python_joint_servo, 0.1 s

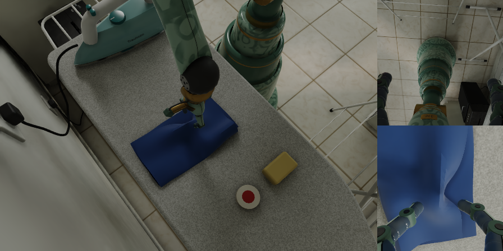R joints 22 121 -59 109 -75 47 0, 199 -490 936, -1 -10 -100, -100 10 0, 31, tips 0 -21 97, 0 21 97. L joints 108 13 -72 91 -75 110 -7, 357 -25 1144, 0 0 -100, 0 -100 0, 83, tips 0 50 96, 0 -49 97. Torso joints 386. Camera 383 -651 1533, -27 23 -94, 63 77 1
right.servo_j([0.378, 2.116, -1.029, 1.906, -1.302, 0.824, 0.002])
right.gripper.move(0.031)
right.move_thumb(0.000, -0.021, 0.097)
right.move_index(0.000, 0.021, 0.097)
left.servo_j([1.888, 0.227, -1.261, 1.583, -1.312, 1.923, -0.130])
left.gripper.move(0.083)
left.move_thumb(0.000, 0.050, 0.096)
left.move_index(0.000, -0.049, 0.097)
torso.move(0.386)

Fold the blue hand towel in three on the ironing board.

right.servo_j([0.355, 2.082, -1.036, 1.895, -1.334, 0.795, 0.026])
right.move_index(0.000, 0.022, 0.097)
left.servo_j([1.888, 0.226, -1.262, 1.582, -1.312, 1.923, -0.131])
